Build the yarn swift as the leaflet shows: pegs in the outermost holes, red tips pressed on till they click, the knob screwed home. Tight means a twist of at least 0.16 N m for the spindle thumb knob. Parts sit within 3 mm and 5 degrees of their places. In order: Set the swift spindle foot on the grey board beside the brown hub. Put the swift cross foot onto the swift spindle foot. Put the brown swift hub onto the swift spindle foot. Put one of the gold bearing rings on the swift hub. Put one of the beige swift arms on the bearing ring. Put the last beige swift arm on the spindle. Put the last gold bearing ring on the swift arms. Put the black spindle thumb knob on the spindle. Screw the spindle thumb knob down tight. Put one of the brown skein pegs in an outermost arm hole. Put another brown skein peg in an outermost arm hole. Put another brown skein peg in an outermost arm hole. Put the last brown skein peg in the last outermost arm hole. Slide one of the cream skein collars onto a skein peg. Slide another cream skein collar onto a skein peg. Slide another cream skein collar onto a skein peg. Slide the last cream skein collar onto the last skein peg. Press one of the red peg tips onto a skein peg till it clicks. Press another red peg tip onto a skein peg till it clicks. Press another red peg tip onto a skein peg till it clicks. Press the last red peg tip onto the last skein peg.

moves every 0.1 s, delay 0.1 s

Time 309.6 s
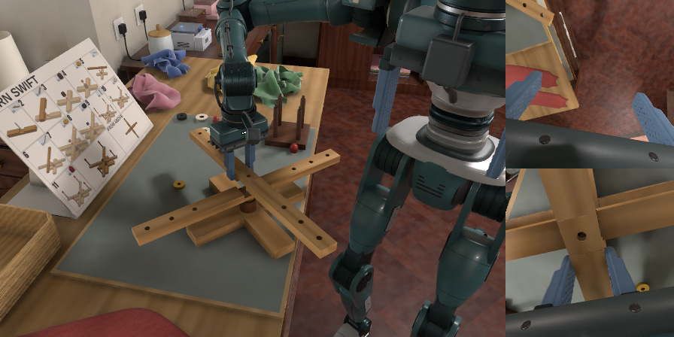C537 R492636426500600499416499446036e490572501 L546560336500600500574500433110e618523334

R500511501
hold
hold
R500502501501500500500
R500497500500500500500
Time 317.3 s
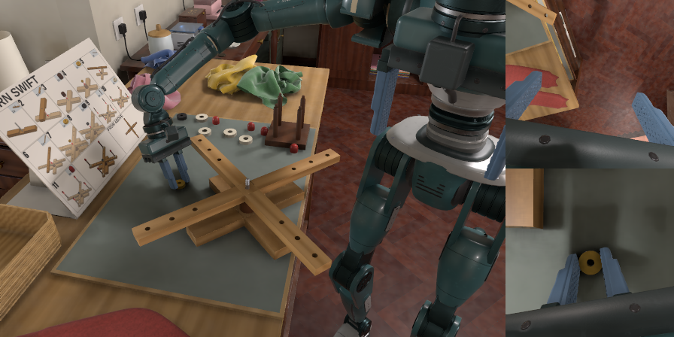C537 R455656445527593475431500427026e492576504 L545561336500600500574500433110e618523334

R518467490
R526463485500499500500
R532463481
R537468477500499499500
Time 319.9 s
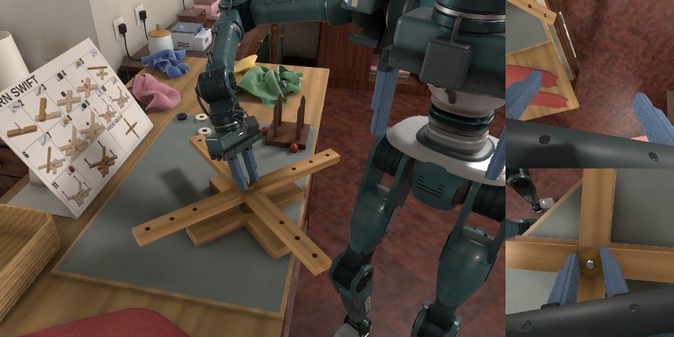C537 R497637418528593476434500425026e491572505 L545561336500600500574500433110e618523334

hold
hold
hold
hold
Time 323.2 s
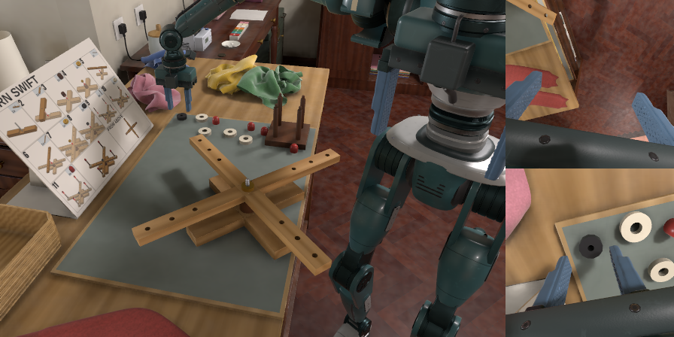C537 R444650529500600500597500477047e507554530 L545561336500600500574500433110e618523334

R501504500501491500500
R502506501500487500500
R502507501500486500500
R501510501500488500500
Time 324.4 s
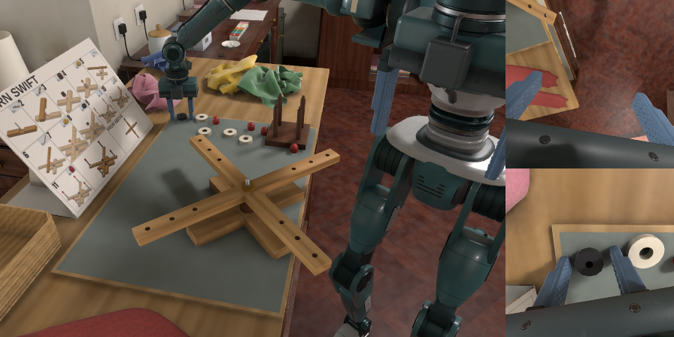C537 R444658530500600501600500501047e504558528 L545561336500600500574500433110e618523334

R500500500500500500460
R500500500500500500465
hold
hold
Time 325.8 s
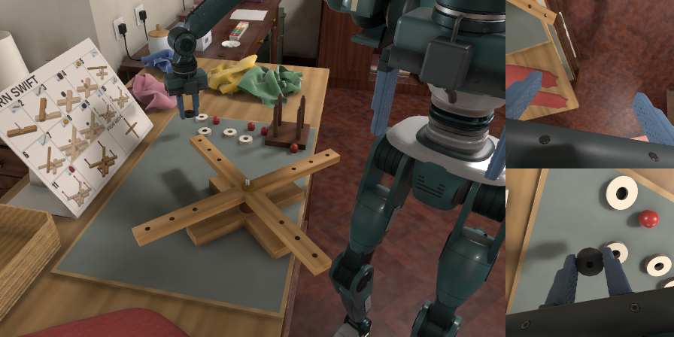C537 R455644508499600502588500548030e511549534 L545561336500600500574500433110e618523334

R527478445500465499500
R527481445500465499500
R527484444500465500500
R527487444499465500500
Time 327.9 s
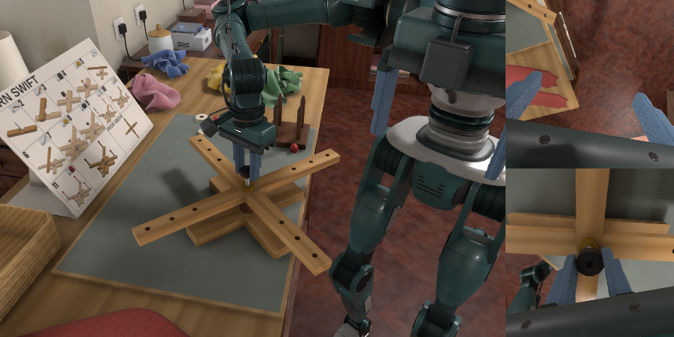C537 R495631419500600500425500566030e488573494 L545561336500600500574500433110e618523334

R499507499
R499509499
R500509500
R500509500
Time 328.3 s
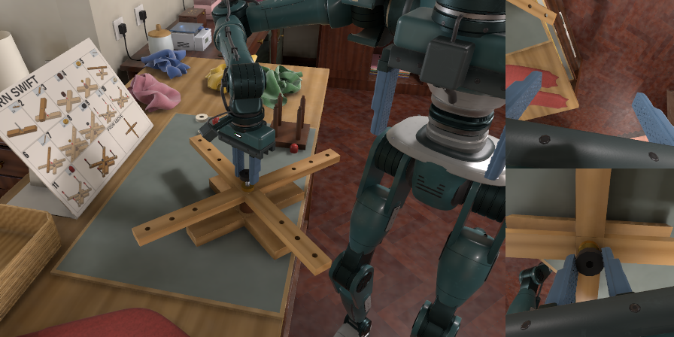C537 R495634419500600500425500566030e488573493 L545561336500600500574500433110e618523334

hold
R500502500
hold
hold
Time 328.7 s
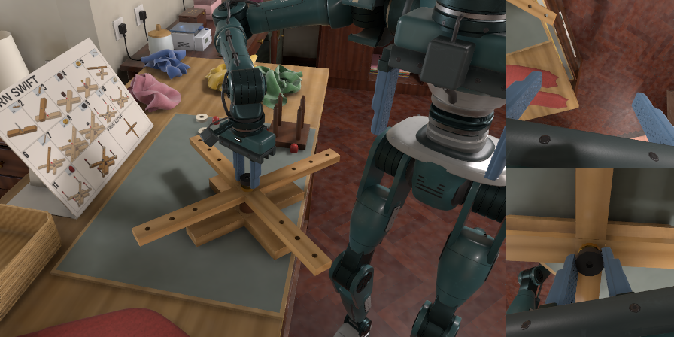C537 R495636419500600500425500566030e488574493 L545561336500600500574500433110e618523334

R499501500500522500500
R499501500499544500500
R499501500499553501500
R499501500500553500500
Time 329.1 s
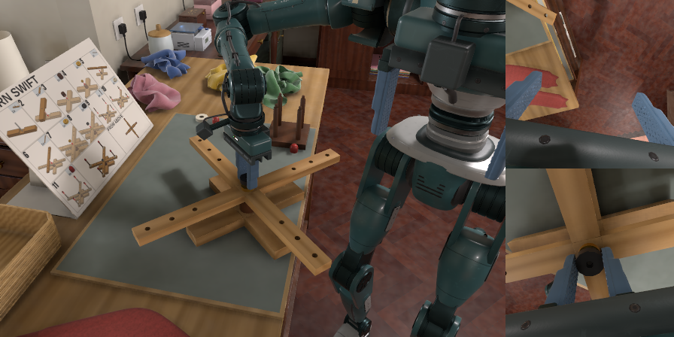C537 R495636419499600500457500590030e488575494 L546561336500600500574500433110e618523334

R499501500500554499500
R499501500500554500500e500501500
R499501500500554500500
R499501500499554500500
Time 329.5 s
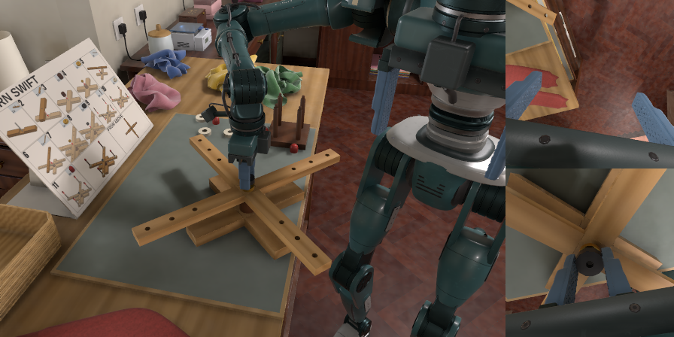C537 R495636419499600500534500594030e489576494 L546561336500600500574500433110e618523334

R499501500499554500500
R499501499499554500500
R499501499499554500500
R499501499499554500500
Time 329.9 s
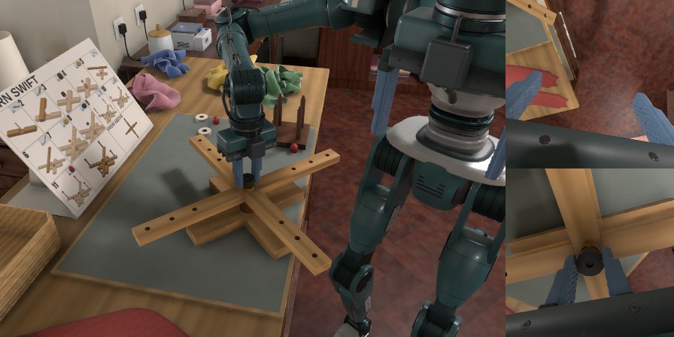C537 R495636419499600500591500542030e489578494 L545561336500600500574500433110e618523334

R499501499499554500500e501502500
R499501499499554500500
R499501499499554500500
R499500499500554500500
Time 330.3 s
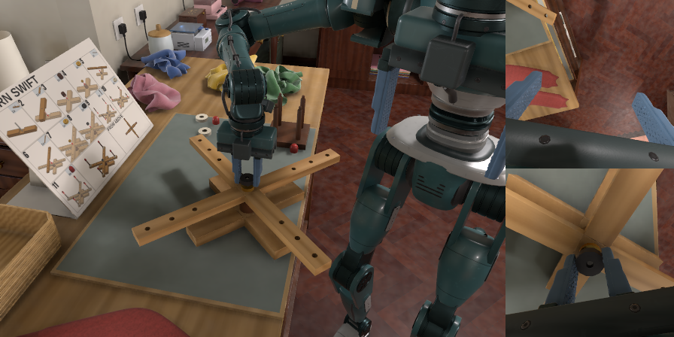C537 R496636419499600500593501464030e489579494 L546560336500600500574500432110e618523334

R499500500500553500500
R499500500499553500500
R499500499499554500500e501502501
R499501499499554500500
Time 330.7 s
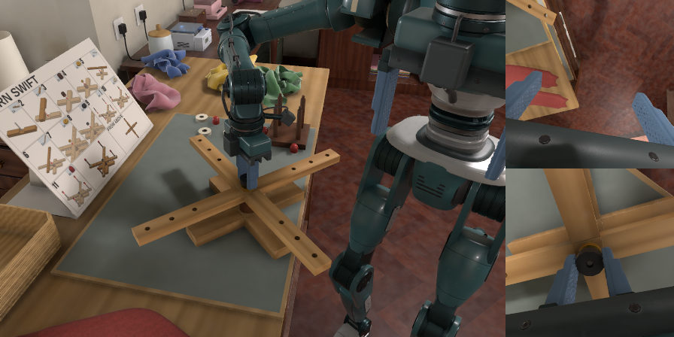C537 R496636419500600500540500408030e490582494 L545561336500600500574500433110e618523334

R499501499499554500500
R499501499499554500500
R499500499499554500500
R499500499499553500500
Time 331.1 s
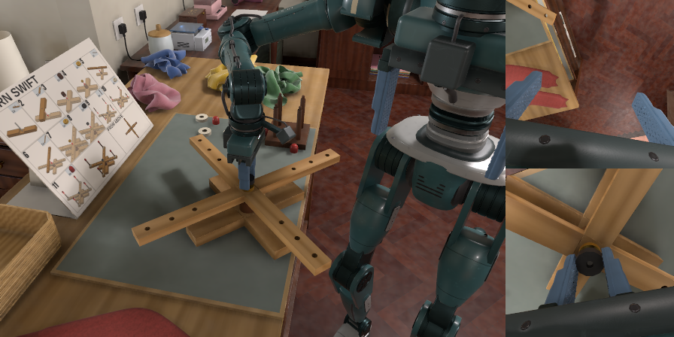C537 R496636419500600501463500407030e491583494 L545561336500600500574500433110e618523334

R499500499499553500500e501503501
R499500499499550500500
R499500500499532500500
R499500500499512501500
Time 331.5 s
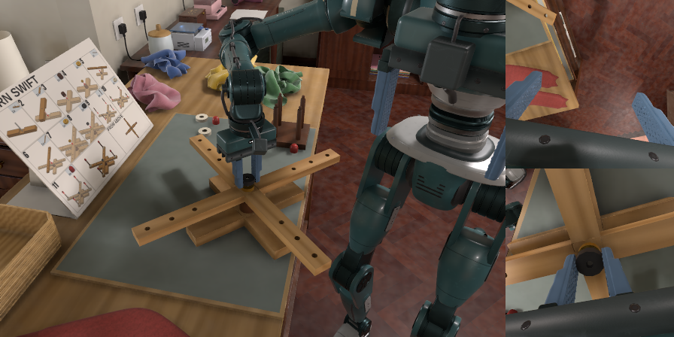C537 R496636419500600501410500456030e492585494 L545561336500600500574500433110e618523334

hold
hold
R499500499500500500515
R499500499500500500511
hold
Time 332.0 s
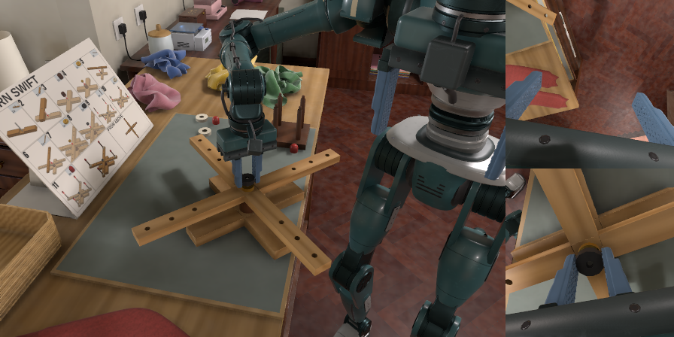C537 R495636419500600500408500460033e492586494 L545561336500600500574500433110e618523334

R501501500499500501500
R501501501499496501500
R500500501500478500500
R500500500501458500500
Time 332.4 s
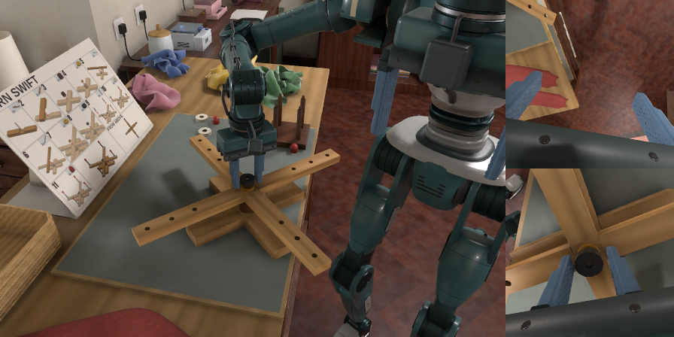C537 R495636419499600499409499458041e492586494 L545561336500600500574500433110e618523334

R500500500501448500500
R500499500500446500500
R500500500500446500500
R500500499500446501500e497492500
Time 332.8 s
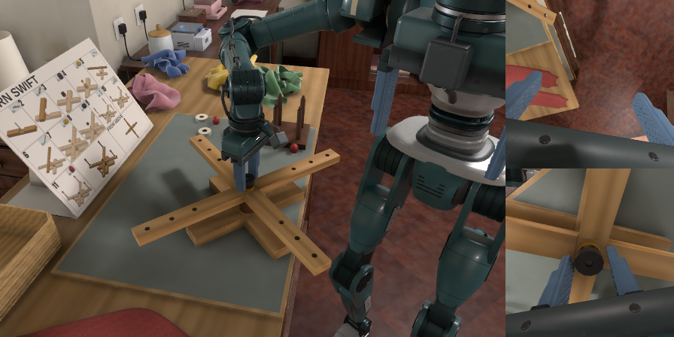C537 R495636419500600500457500410041e491584494 L545561336500600500574500433110e618523334

R500500500500446501500
R500499500500446500500
R500500500501446500500
R500500500501446500500
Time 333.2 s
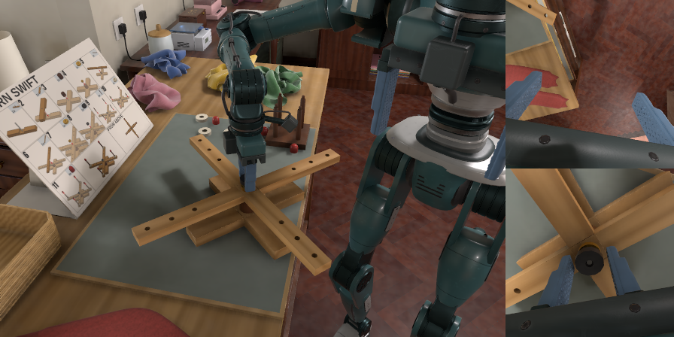C537 R495636419499600500535500406041e490581494 L545561336500600500574500433110e618523334

R500500500500446500500
R500500501500446501500
R500500500500446501500
R500499499501446500500
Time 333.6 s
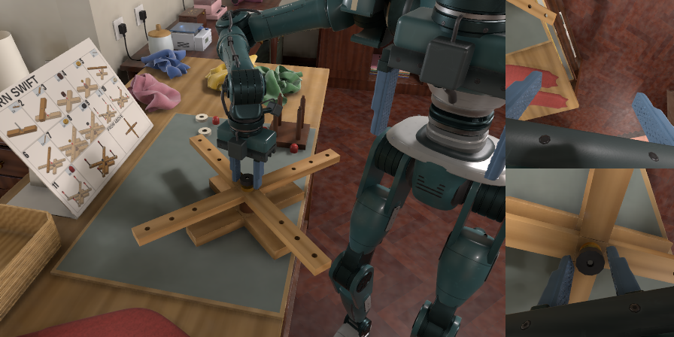C537 R495636419499600500591501459041e490580494 L545561336500600500574500433110e618523334

R500500500501446500500e497492499
R500500500500446500500
R500499500500447500500
R500500500500447501500
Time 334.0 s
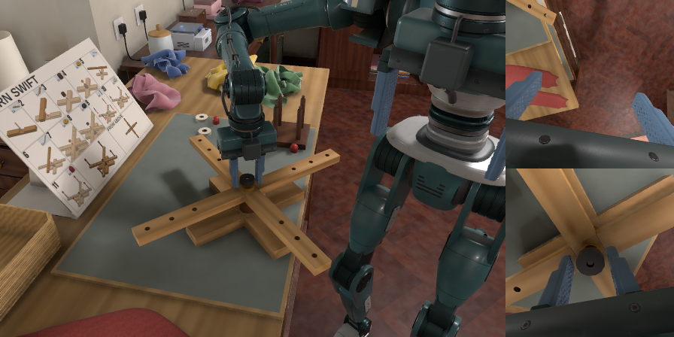C537 R495636419499600500593501537041e489577494 L545561336500600500574500433110e618523334

R500500500500446501500
R500500500500446500500
R500500500500446500500
R499500500500446501500
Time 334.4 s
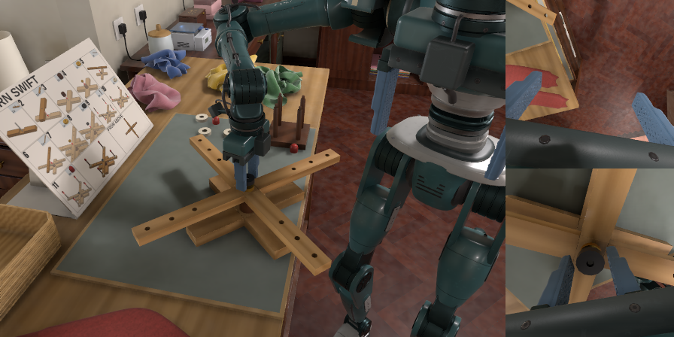C537 R495636419499600500539500592041e489576494 L545561336500600500574500433110e618523334

R500499500501446501500
R500500501501446500500
R500500500500446500500
R500500500500449500500e499495500
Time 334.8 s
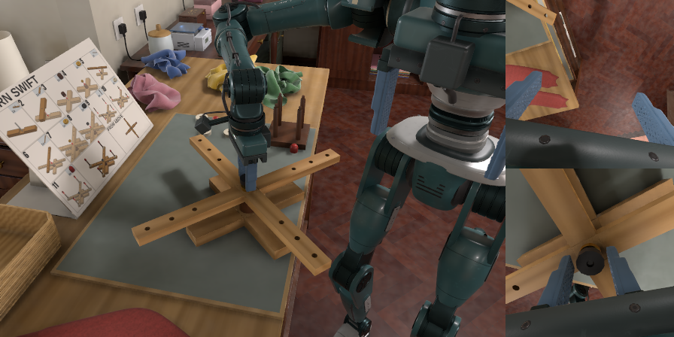C537 R495636419499600500461500592041e488575493 L545561336500600500574500433110e618523334

R500500500500465500500
R500500500500484500500
R500500500500495500500
hold
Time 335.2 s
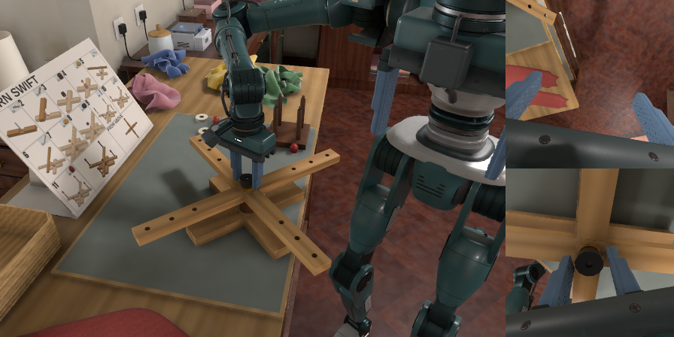C537 R495636419500600500420500560041e488574494 L545561336500600500574500432110e618523334

hold
R500500500500500500460
hold
hold
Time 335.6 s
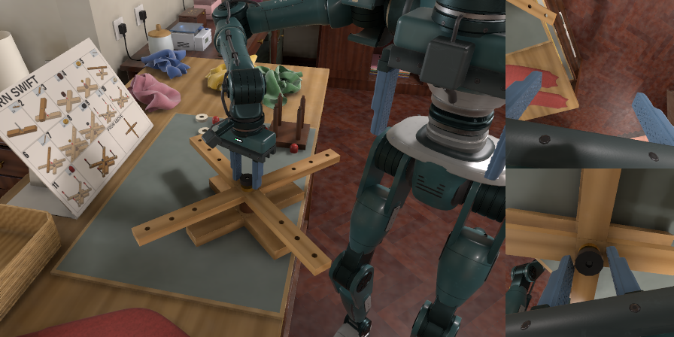C537 R495636419500600500419500559037e488574493 L545561336500600500574500433110e618523334

hold
R500500500500504500500
R500500500500523500500
R500500500500543500500
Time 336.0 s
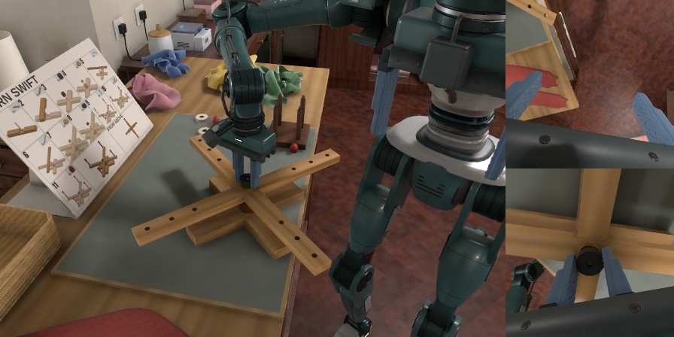C537 R495636419500600500421500561030e488574493 L545561336500600500574500433110e618523334

R500501500500553500500
R500501500499555500500
R500501500499555500500e500500501
R500501500499555500500
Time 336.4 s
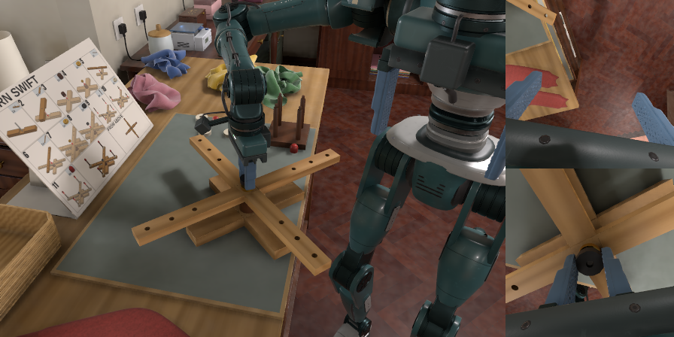C537 R495636419499600500480500598030e488576493 L545561336500600500574500433110e618523334

R500501500499555500500
R500501499499555500500
R500501499499555500500
R500501499499555500500
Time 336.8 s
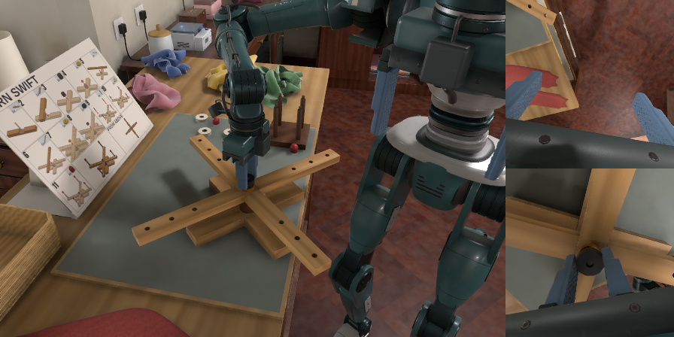C537 R495636419499600501557500582030e489577493 L545561336500600500574500433110e618523334

R500501499499555500500
R499501499499555500500
R499501499499555500500
R499501499499555500500e501501501
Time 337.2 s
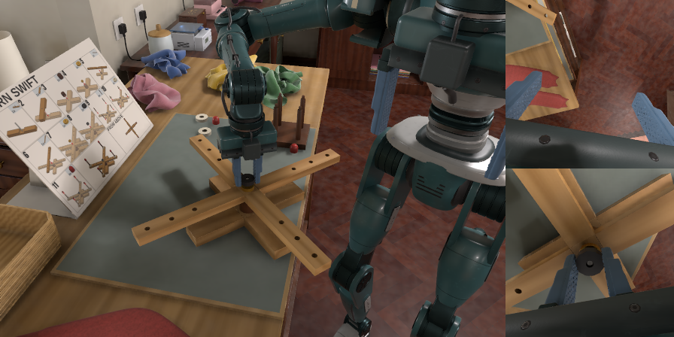C537 R495636419500600500599500515030e489579494 L545561336500600500574500433110e618523334

R499501499499556500500
R499501499499556500500
R499501499500555500500
R499501499500555500500
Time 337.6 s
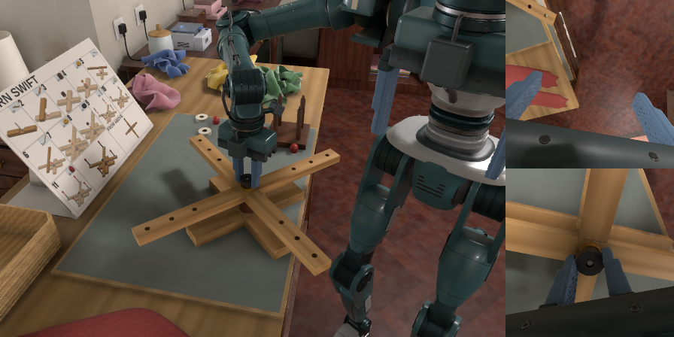C537 R496636419500600500579500438030e490580494 L546561336500600500574500432110e618523334

R499501499499555500500
R498501499499555500500
R498501500499555500500
R498501500499555500500e501502501
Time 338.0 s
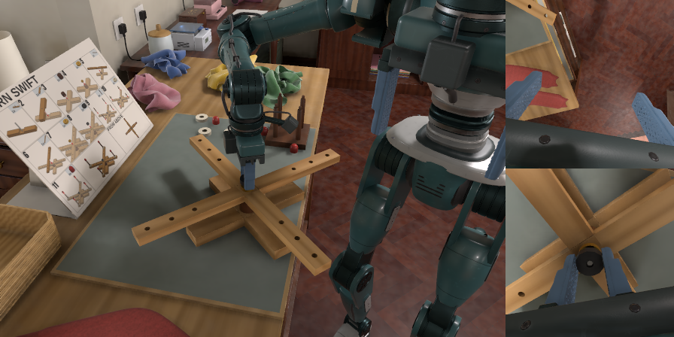C537 R496636419500600500510501400030e491583494 L546561336500600500574500433110e618523334

R499501499499556500500
R499501499499556501500
R499501500499555500500
R499501500499551500500
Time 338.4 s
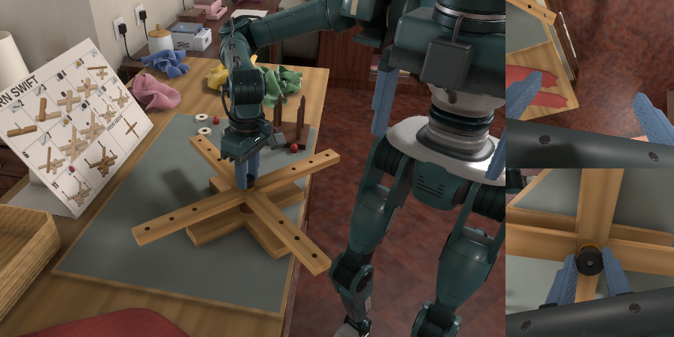C537 R496636419500600500434500425030e491584494 L545561336500600500574500433110e618523334

R499501500500533501500
hold
R499500500500502500500
hold
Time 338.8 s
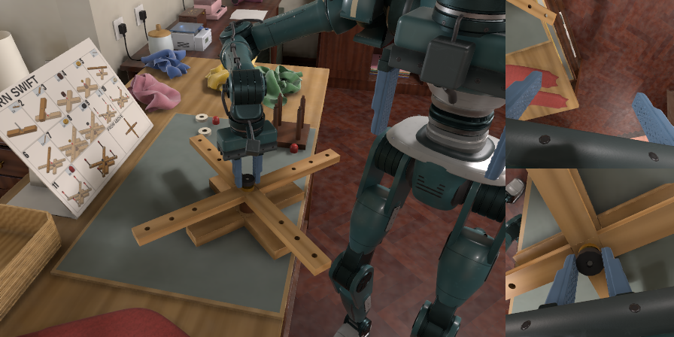C537 R496636419500600500406500465030e492586494 L545561336500600500574500433110e618523334

hold
R499500500500500501514
R499500500500500501511
hold
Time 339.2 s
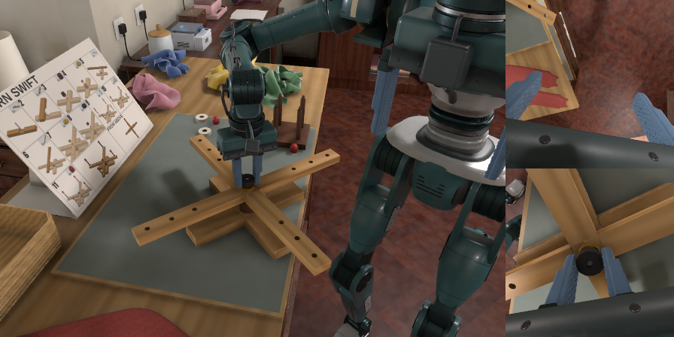C537 R496636419500600500406500465030e492586494 L545561336500600500574500433110e618523334

hold
R500500500500496500500
R500500500500478500500
R500500500500458500500
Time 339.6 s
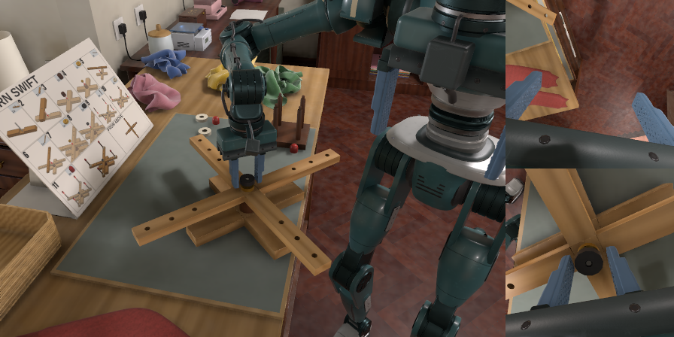C537 R495636419499600500407499463041e492586494 L545561336500600500574500433110e618523334

R500500500500448500500e497491501
R500500500501446500500
R500500500500446501500
R501501500500446500500
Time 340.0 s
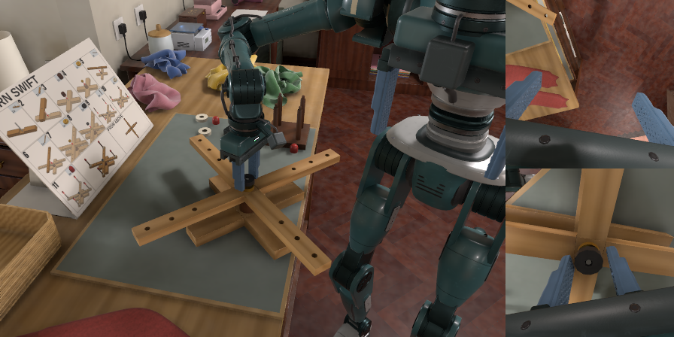C537 R495636419499600500452500413041e491583494 L545560336500600500574500432110e618523334

R500500500501446500500
R500500500501446500500
R500500500500446500500
R500500500500446500500
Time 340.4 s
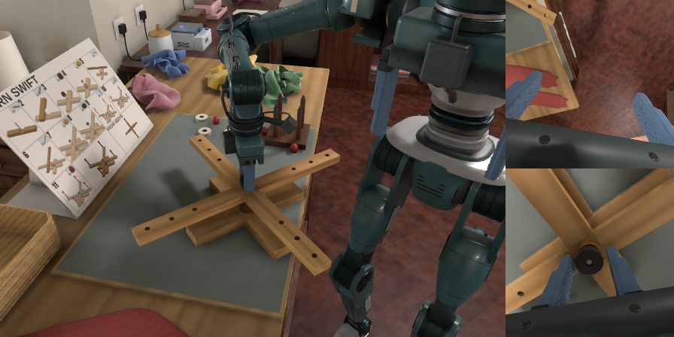C537 R495636419500600500529500404041e490582494 L545561336500600500574500433110e618523334

R500500500500446501500e497493500
R500500500500446501500
R500499500500446500500
R500500500500446500500
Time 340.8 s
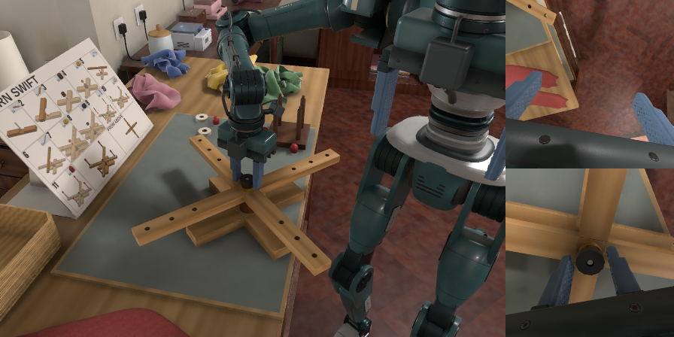C537 R495636419499600500589501454041e489580494 L545561336500600500574500433110e618523334

R500500500500446501500
R500500500501446501500
R500500500501446500500
R500500500501446500500
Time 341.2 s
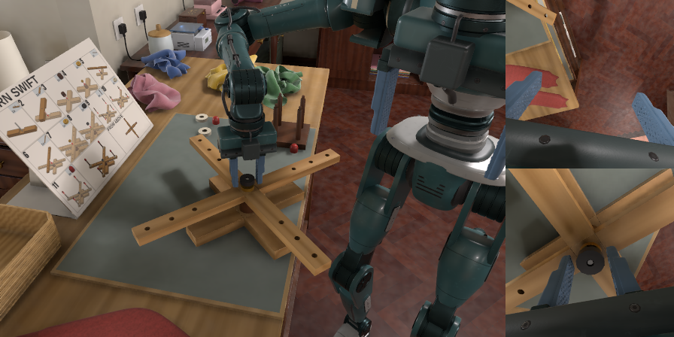C537 R495636419499600500595501531041e489578494 L545561336500600500574500433110e618523334

R500500500500446501500e498493500
R500500500500446501500
R500500500500447500500
R500500501500447500500
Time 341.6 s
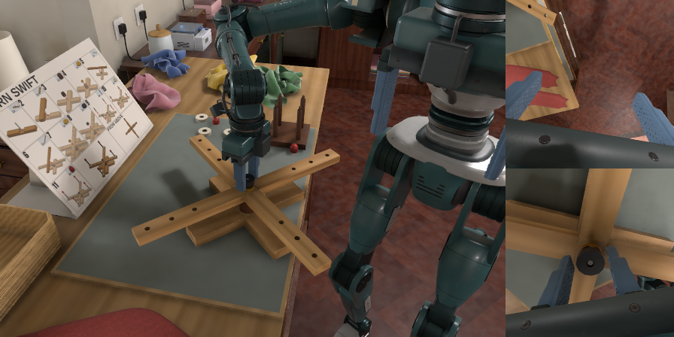C537 R495636419499600500544501590041e488576493 L545561336500600500574500433110e618523334

R500500501500446500500
R500499500500446500500
R500499499500446501500
R500500500500449501500
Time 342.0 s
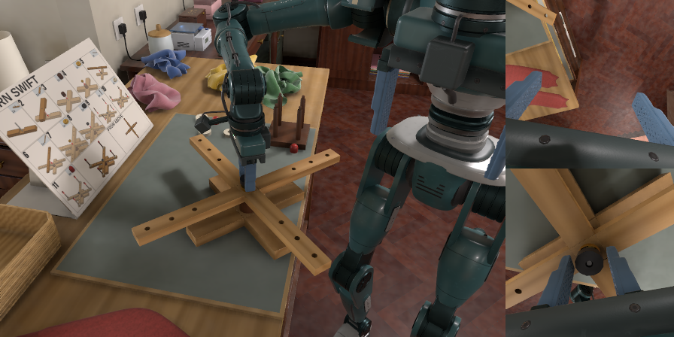C537 R495636419500600500466500594041e488575494 L545561336500600500574500433110e618523334

R500501500500465500500
R500500500500483500500
hold
R500500500
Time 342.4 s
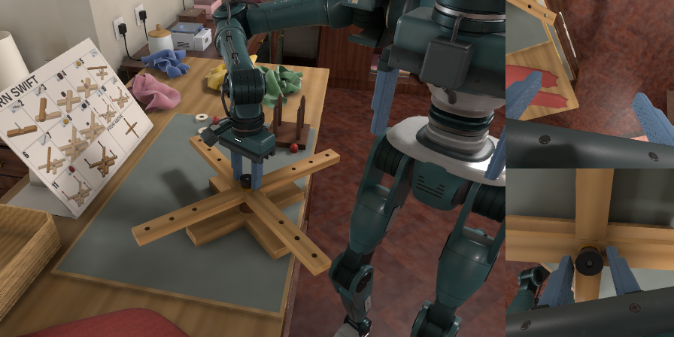C537 R495636419499600500424500564041e488575494 L545561336500600500574500433110e618523334

hold
R500500500500500500460
hold
hold
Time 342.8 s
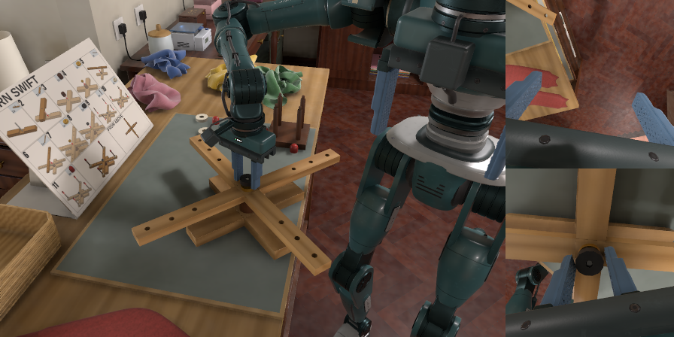C537 R495636419499600500423500564032e488575494 L545561336500600500574500433110e618523334

hold
R500500500500512500500
R500500500500533500500e500499499
R500501500500549499500
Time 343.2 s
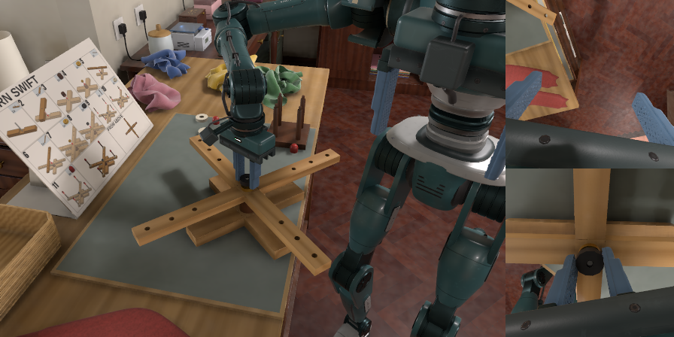C537 R495636419499600500432500573031e488575494 L545561336500600500574500433110e618523334

R500501500500554499500
R500501500500555500500
R500501500499555500500
R500501500499554499500
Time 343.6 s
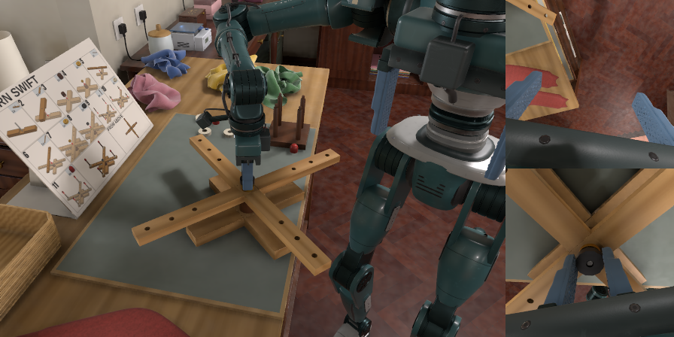C537 R495636419499600500505500600031e488576493 L545561336500600500574500433110e618523334

R500501500499554499500
R500501499499554500500e500501501
R500501499499554500500
R500501499499555500500
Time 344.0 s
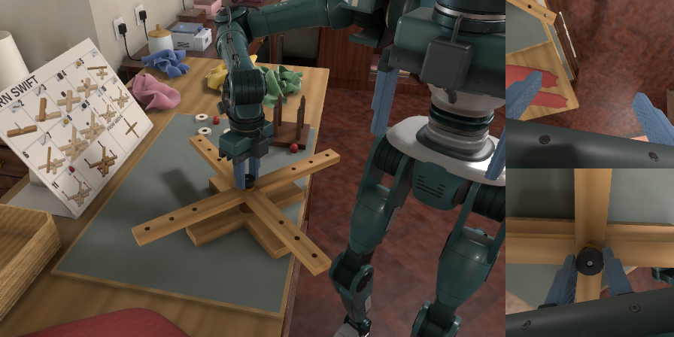C537 R495636419499600501575500566031e489577493 L545561336500600500574500433110e618523334

R499501499499555500500
R499501499499555500500
R499501499499555500500
R499501499499554500500
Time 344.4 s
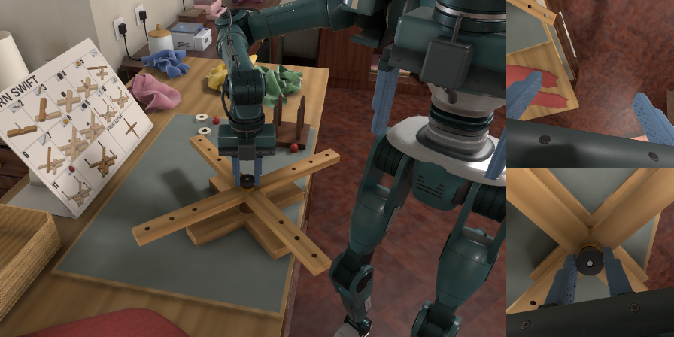C537 R495636419500600501600500492031e489579493 L546560336500600500574500433110e618523334

R499501499499554501500
R499501499499555501500e501501501
R499501499499555500500
R499501499499555500500
